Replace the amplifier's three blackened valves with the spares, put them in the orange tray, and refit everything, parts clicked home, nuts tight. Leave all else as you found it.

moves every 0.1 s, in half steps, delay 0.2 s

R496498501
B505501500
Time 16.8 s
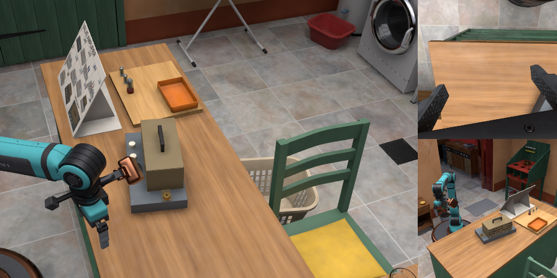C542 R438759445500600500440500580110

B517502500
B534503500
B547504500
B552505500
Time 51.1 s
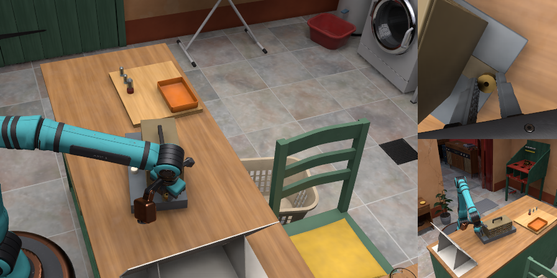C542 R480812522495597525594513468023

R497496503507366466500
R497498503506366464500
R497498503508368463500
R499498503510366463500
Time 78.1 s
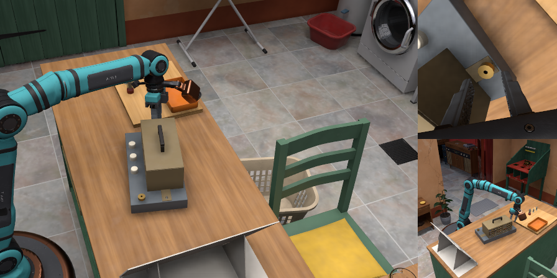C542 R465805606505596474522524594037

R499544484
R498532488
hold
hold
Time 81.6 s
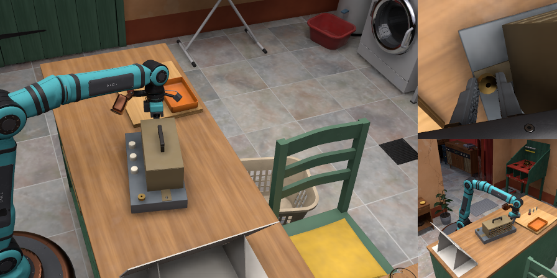C542 R465813603504597475515475404024

R499498498501556485500
R497496499504592475500
R499496498506618468500
R499496498507628466500
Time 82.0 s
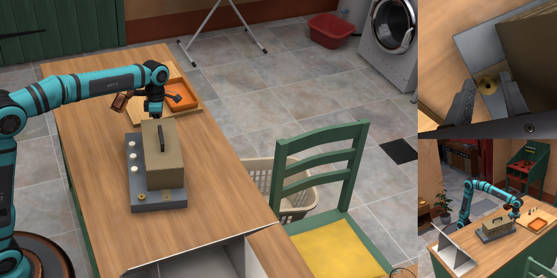C542 R465813603504597474487475404033

R499496498507630466500
R499498498507632466500
R497498499506632464500
R497498497506632464500
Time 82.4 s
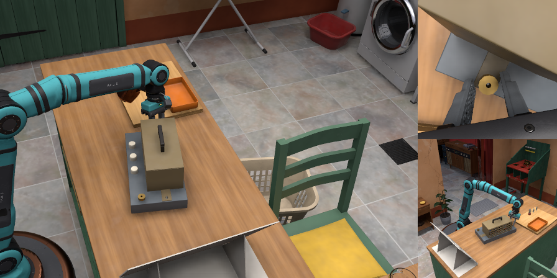C542 R466813603504597474421488441033

R497498497506630464500
R497498499506630464500
R497498499506630464500
R498498501506632464500
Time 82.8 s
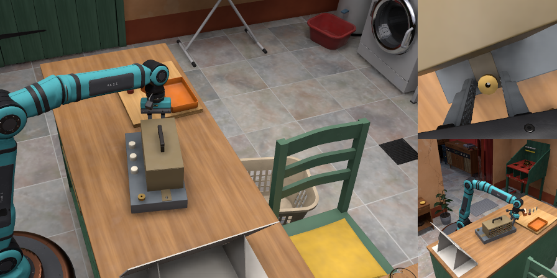C542 R465813603504596474403511523033

R499498498508632463500
R499498498508630463500
R499498498506630464500
R497498499507630466500
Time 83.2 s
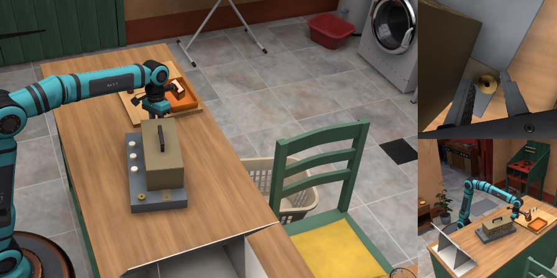C542 R465813603504597475443523579033

R500498500507630466500
R500496500506630464500
R498496501505622466500
R498496501502590476500
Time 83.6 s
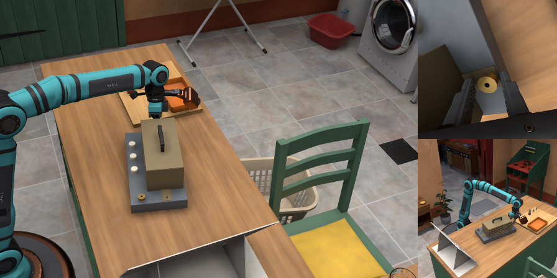C542 R465813603505597475519524595033

R497498499502550487485
R499498498499508498500
R499498498498474507500
R499498498496434518500
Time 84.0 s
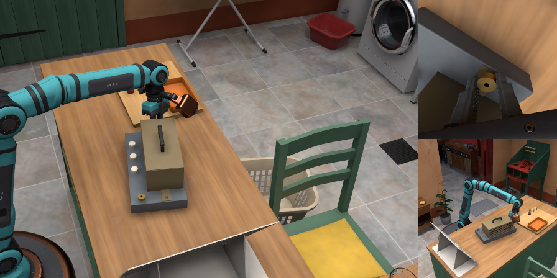C542 R465813603505597475555518581023

R497498499495400527494
R497498499492378532500
R497498499493370534500
R497498499493368534500
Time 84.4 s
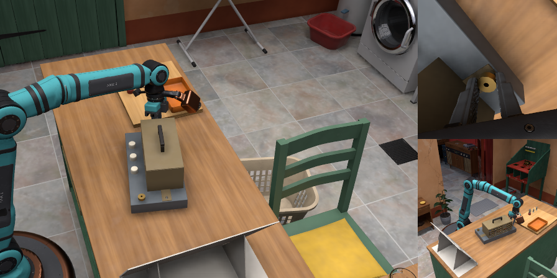C542 R465813603505597474499526597024

R497498499494368536500
R499498498494370536500
R499498496494370536500
R499498496494370536500
